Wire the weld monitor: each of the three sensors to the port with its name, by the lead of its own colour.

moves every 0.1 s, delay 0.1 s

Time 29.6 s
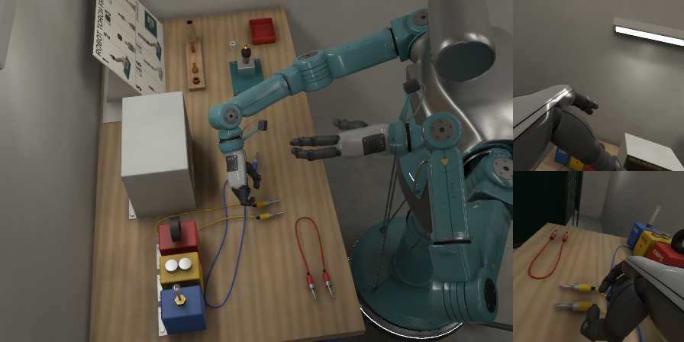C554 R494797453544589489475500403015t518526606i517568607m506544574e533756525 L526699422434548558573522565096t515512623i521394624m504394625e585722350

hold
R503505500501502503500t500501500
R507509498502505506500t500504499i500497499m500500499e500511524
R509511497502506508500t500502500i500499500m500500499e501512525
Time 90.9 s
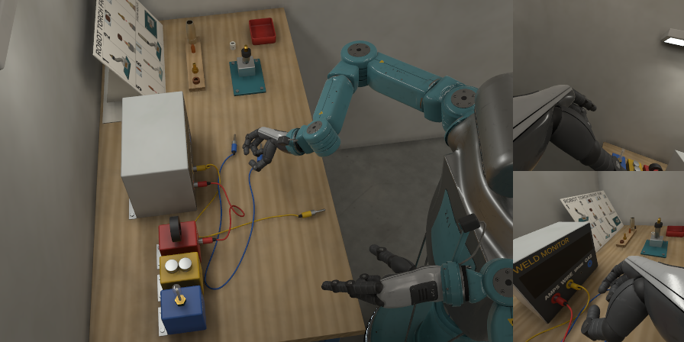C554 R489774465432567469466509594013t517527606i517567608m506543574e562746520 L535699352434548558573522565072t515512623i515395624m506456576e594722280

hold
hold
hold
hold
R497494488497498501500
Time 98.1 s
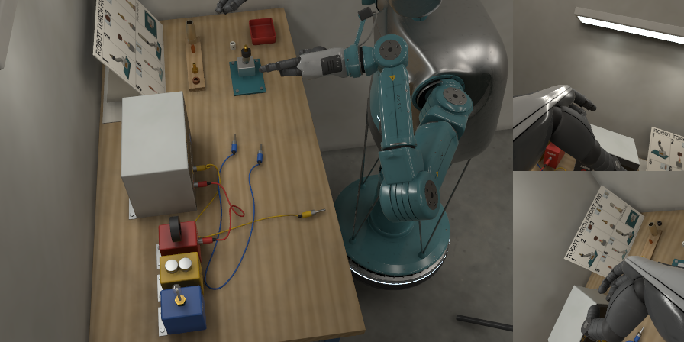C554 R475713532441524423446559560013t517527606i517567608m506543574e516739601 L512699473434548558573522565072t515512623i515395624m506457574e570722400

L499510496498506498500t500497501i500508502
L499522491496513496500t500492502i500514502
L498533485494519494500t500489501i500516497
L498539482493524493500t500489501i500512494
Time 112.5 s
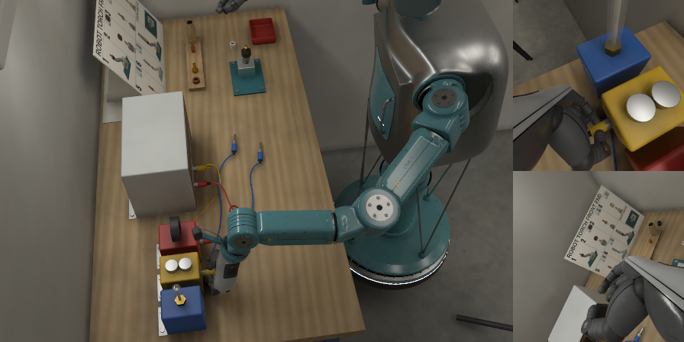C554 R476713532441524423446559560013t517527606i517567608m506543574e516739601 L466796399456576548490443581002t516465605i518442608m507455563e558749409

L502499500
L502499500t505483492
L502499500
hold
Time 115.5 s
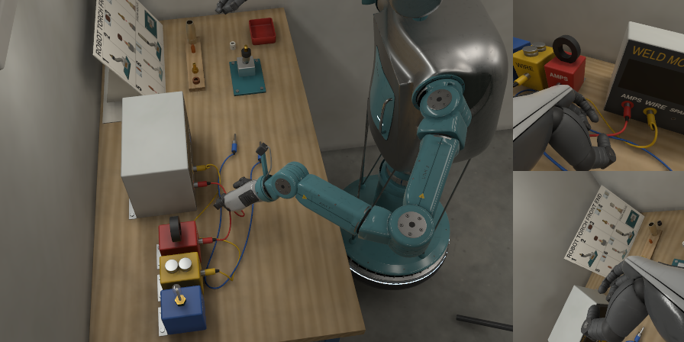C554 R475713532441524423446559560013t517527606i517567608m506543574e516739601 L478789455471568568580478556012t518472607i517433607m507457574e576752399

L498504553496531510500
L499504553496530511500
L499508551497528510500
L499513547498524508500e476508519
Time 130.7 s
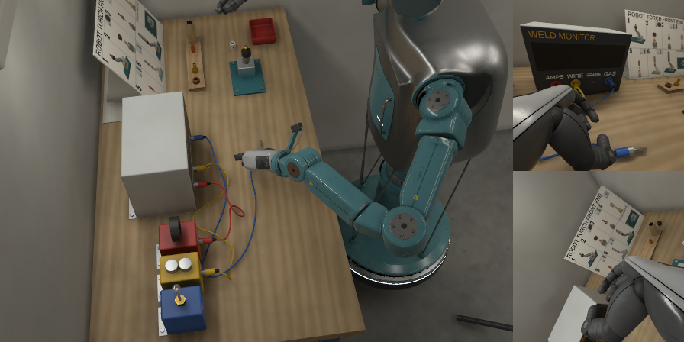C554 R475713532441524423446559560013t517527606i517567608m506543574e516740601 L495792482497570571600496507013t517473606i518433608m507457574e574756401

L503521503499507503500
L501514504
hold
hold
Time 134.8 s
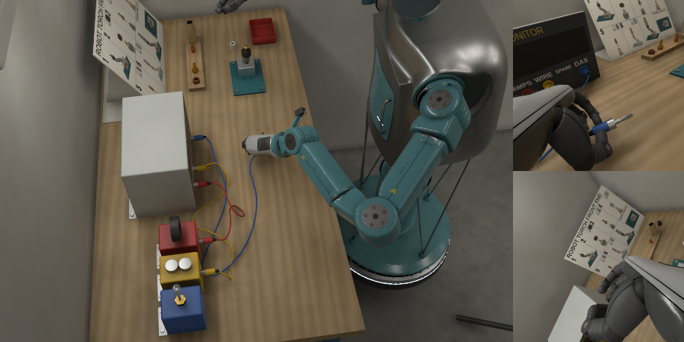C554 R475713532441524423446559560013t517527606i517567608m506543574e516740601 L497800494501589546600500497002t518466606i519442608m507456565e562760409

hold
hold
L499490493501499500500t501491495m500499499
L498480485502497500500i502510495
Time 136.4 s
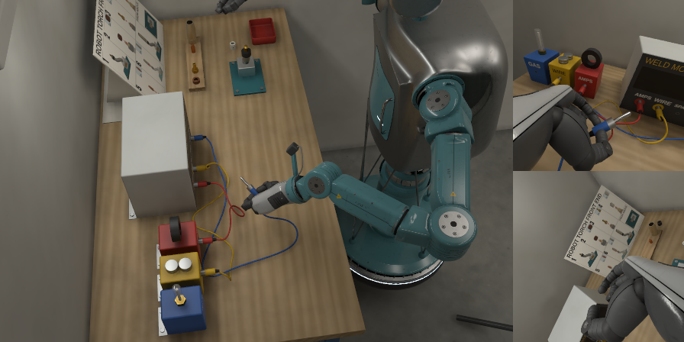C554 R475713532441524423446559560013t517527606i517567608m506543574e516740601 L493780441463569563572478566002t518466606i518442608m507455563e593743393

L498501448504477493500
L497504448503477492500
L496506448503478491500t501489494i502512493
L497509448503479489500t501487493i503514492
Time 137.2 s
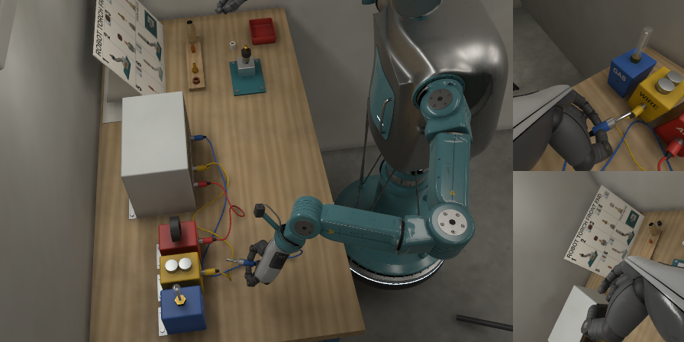C554 R475713532441524423446559560013t517527606i517567608m506543574e517739601 L490786396451576542512458590002t518466606i518443608m507455563e591742393

L487519459503487488500
L480519470502491491500
L479516483501495495500
L482510493
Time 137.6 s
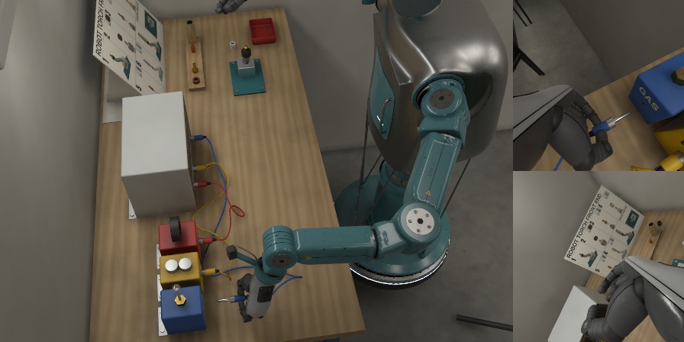C554 R475713532441524423447559560013t517527606i517567608m506543574e517739601 L484794380457581540490452587002t518466606i518443608m507455563e576746397

L490505499
Lt502483490i504517489
L499500500t501487493i503513492m500500499
L499500500499500500500t500492495i502509494
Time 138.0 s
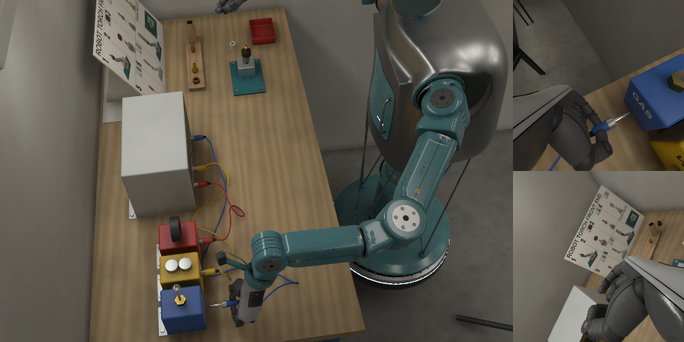C554 R475713532441524423446559560013t517527606i517567608m506543574e517739601 L480796379457582539489453587002t518466606i518443608m507455563e570748401

Lt500492496i502509495
hold
Lm500500501
hold
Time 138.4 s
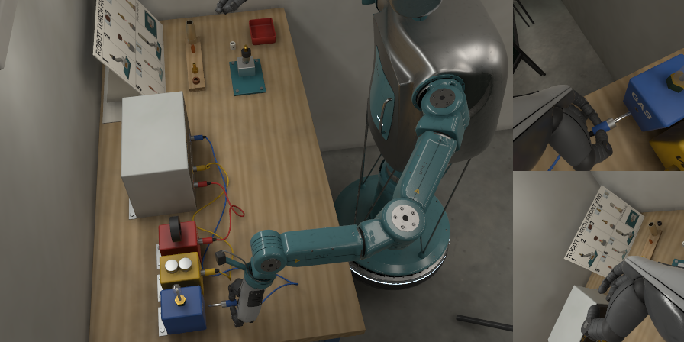C554 R475713532441524423446559560013t517527606i517567608m506543574e517739601 L480796379457582538489453588002t518466606i519442608m507455562e570748401

L497500499
L494501499500501501500
L492501499
L492500499
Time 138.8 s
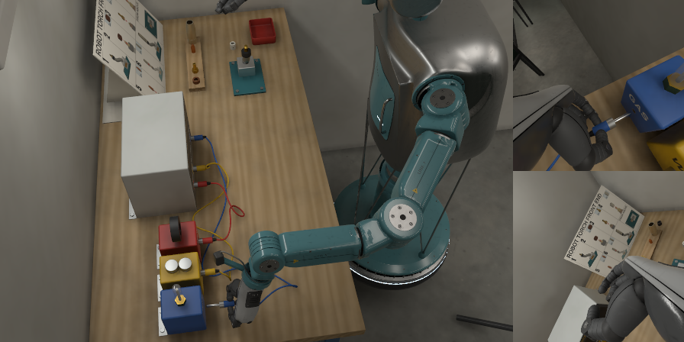C554 R475713532441524423446559560013t517527606i517567608m506543574e517739601 L479796379457582539490453588002t518466606i519442608m507455563e568748401

L491499498
L490500499
L490500499500500500500t501491495i502510494
L493500499t501489494i502512493
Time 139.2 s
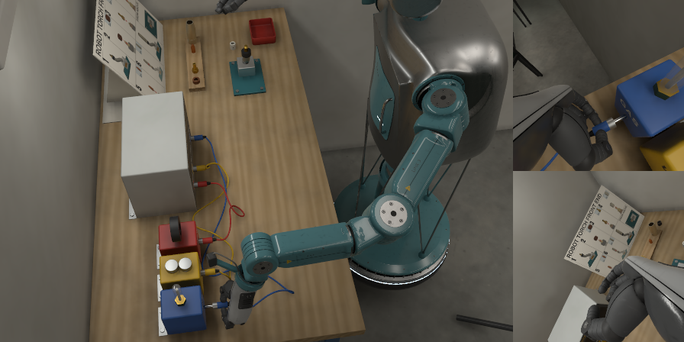C554 R475713532441524423446559560013t517527606i517567608m506543574e517739601 L475796378457582539490453588002t518466606i519442608m507455563e564748404

L495499500t501487493i502514491
Lt502486492i502515490
Lt503484490i503517488
Lt503482489i502519487
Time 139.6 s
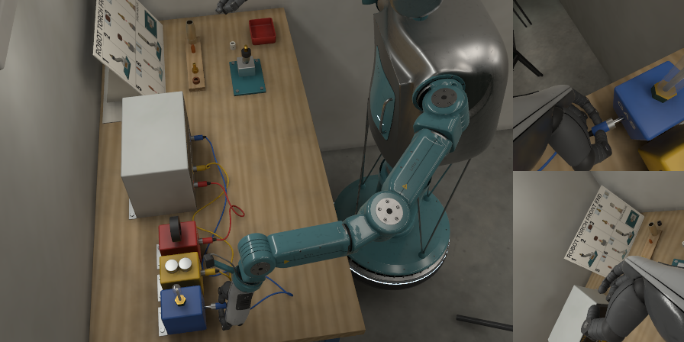C554 R475713532441524423446559560013t517527606i517567608m506543574e517739601 L474796378457582539490453588002t517466606i520442609m507455563e562748405

hold
L497499501
L495499501
L493499502
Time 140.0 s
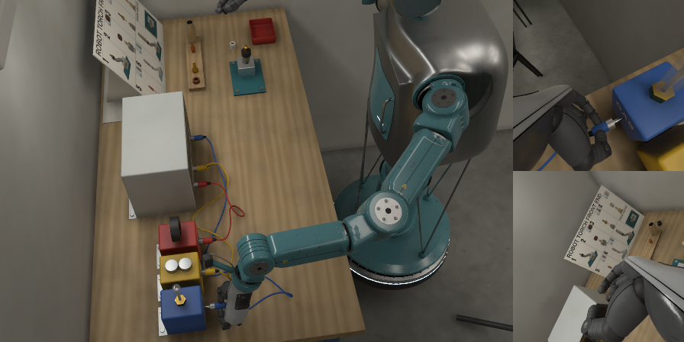C554 R475713532441524423446559560013t517527606i517567608m506543574e517739601 L473796378457582539490453588002t517466606i519442609m507455563e561747406

L493499502
L492498502
L490498503
L489498503
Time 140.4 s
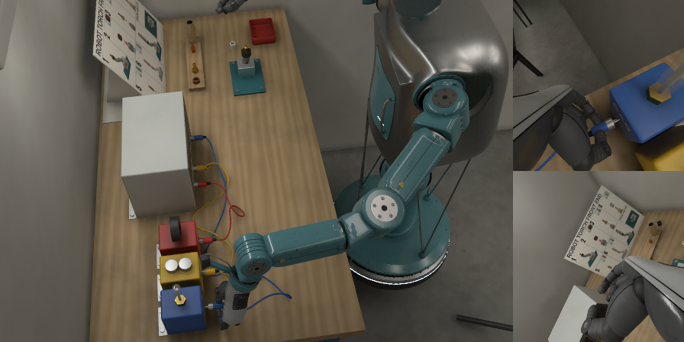C554 R476713532441524423446559560013t517527606i517567608m506543574e517739601 L472796378457582538489453588002t516466606i519442609m507455563e559747407

L488498503
L488498502
L489499503
L491498503
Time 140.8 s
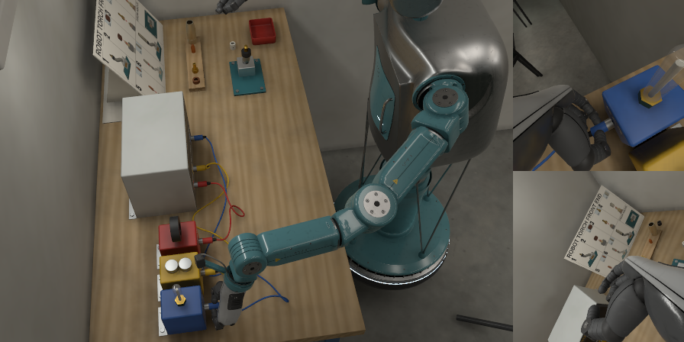C554 R475713532441524423446559560013t517527606i517567608m506543574e516739601 L469796378457582538489453588002t516465606i519442609m507455563e555746410

L493498503
hold
Lt505483490
hold
L494498503
L497498502
L500499501
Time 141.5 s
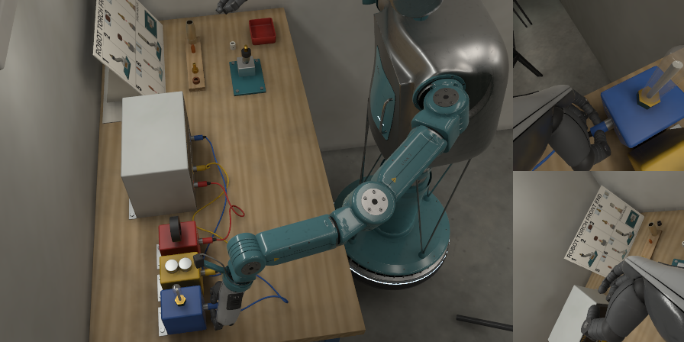C554 R476713532441524423446559560013t517527606i517567608m506543574e517739601 L469796378457582538489453588002t516465606i519442609m507455563e554746411

L501499501
L502499500
L502499500
hold
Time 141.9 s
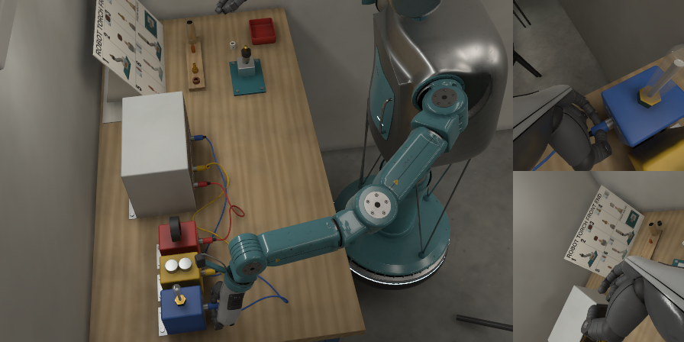C554 R475713532441524423446559560013t517527606i517567608m506543574e516739601 L470796378457582539490453588002t517466606i519442609m507455563e556747409

hold
L500499500t503486493i502515490
Lt501495498i500506497
Lt500501500i500499500
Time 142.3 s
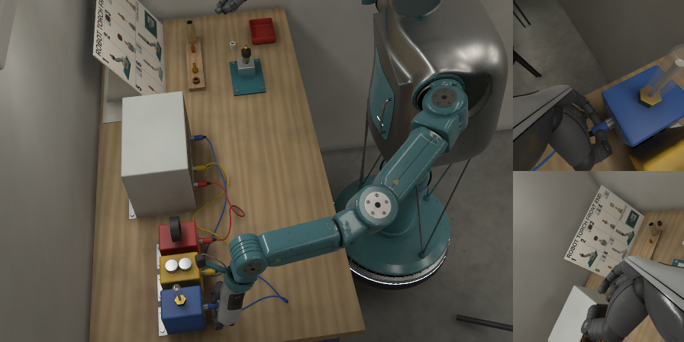C554 R475713532441524423446559560013t517527606i517567608m506543574e516739601 L470796378457582539490453588002t518466606i519442609m507455563e556747409

Lt500502500
Lt500502500i501498500
L501499500t500503501i500498500
L506493501t499505500i499493499m500501502
L512484502t499509499i498488499m500501505
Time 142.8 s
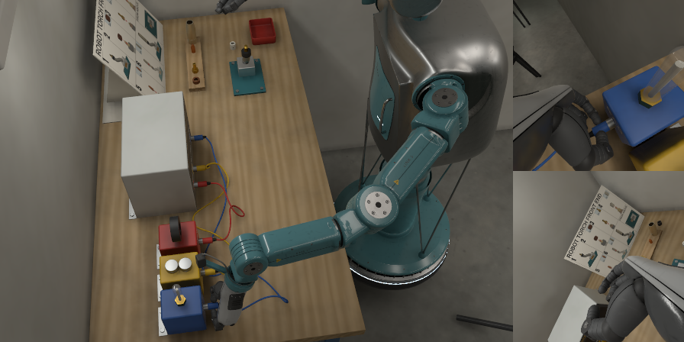C554 R475713532441524423446559560013t517527606i517567608m506543574e517739601 L470796378457582539490453588006t518468606i519440609m507455563e556747409

L521476502500500501500t499510499i498487499m500500506e529492478
L528470503498501502500t499508500i498491499m500500506
L536471504494502506500m499500506
L540473506491503511500m499501505
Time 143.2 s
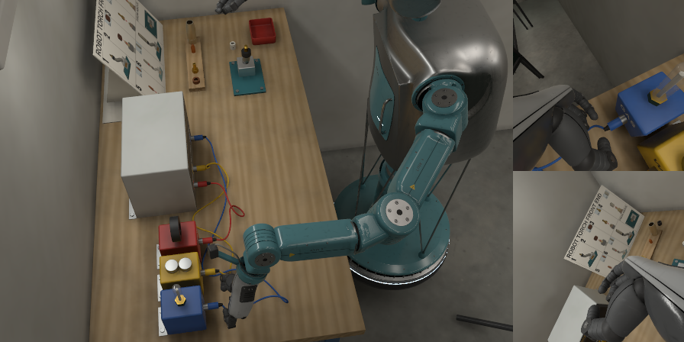C554 R475713532441524423446559560013t517527606i517567608m506543574e516740601 L478787378456582537491455589023t516479606i517426608m507456569e568744401

L544474507488504514500t500501500
L548473507486506517500
L548475508485506517500m500500501
L546477508486506516500
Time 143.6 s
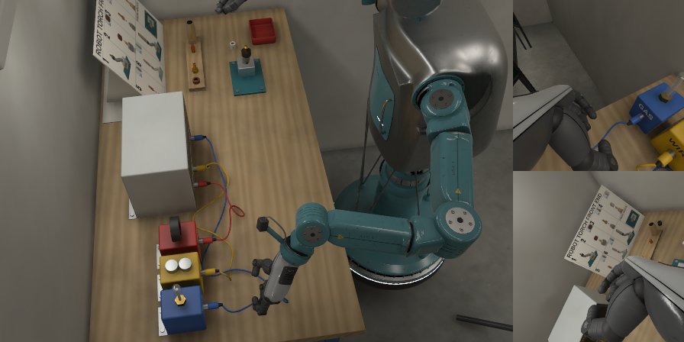C554 R475713532441524423446559560013t517527606i517567608m506543574e516740601 L495775380442577526503470595025t516481606i516425607m506456573e597738392

L537482508489505514500
L527487506492504510500
L516492503495502506500
hold
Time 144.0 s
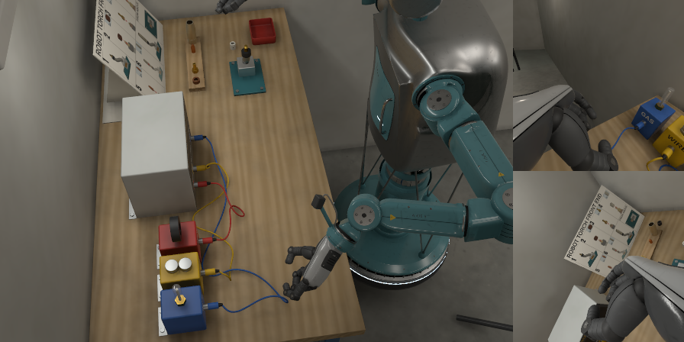C554 R475713532441524423446559560013t517527606i517567608m506543574e516740601 L511767383429568517514489599025t516481606i516425607m506456574e621726394

L501499500
hold
L500500500
hold
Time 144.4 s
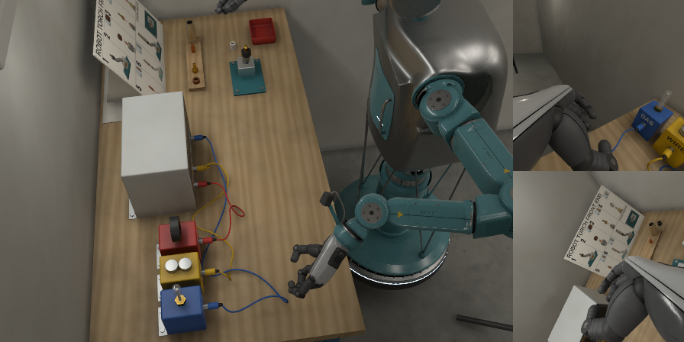C554 R475713532441524423446559560013t517527606i517567608m506543574e516740601 L512766383427567516514491599025t516481606i516425607m506456574e623724395

hold
hold
hold
hold
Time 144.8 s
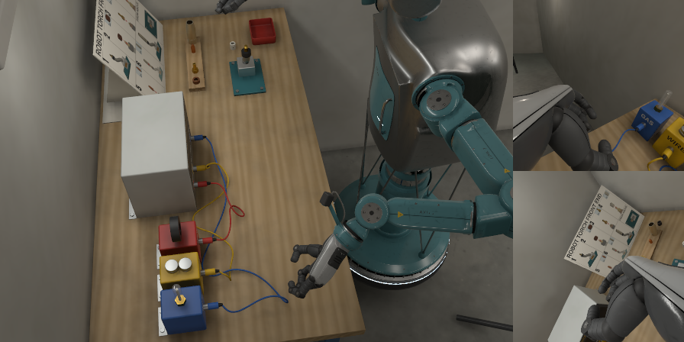C554 R475713532441524423446559560013t517527606i517567608m506543574e516740601 L512766383427567516514491599025t516481606i516425607m506456574e623724395

hold
hold
hold
hold
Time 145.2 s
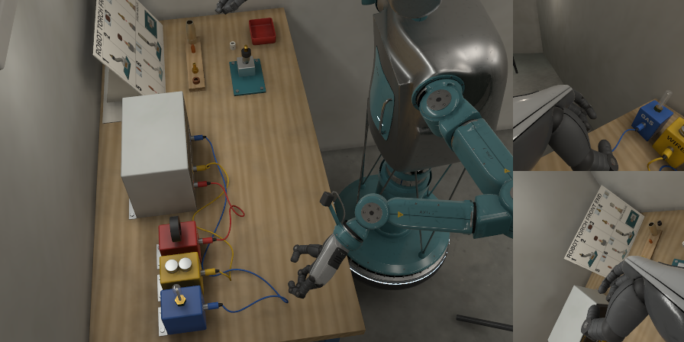C554 R475713532441524423446559560013t517527606i517567608m506543574e516740601 L512766383427567516514491599025t516481606i516425607m506456574e623724395

done
